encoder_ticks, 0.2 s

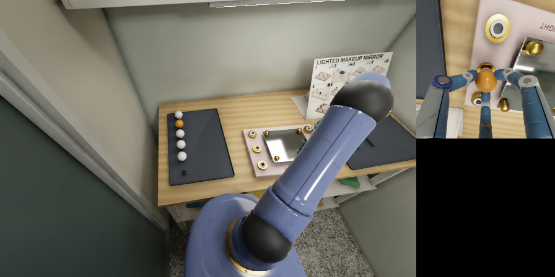R joints 49 45 -4 78 3 58 -123, 409 -432 70, -1 0 -100, 33 94 0, 32, tips 0 -23 147, 21 12 146, -22 12 145. Torso joints 530. Base. Camera 13 140 706, 59 -9 -80, -15 -99 0
2601,2558,2006,2931,2078,2708,647,32,0,-23,147,21,12,146,-22,12,145,530,0,0,2048

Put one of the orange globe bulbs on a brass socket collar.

2601,2555,2006,2930,2077,2711,647,18,0,-12,142,7,3,139,-9,5,140,531,0,0,2048
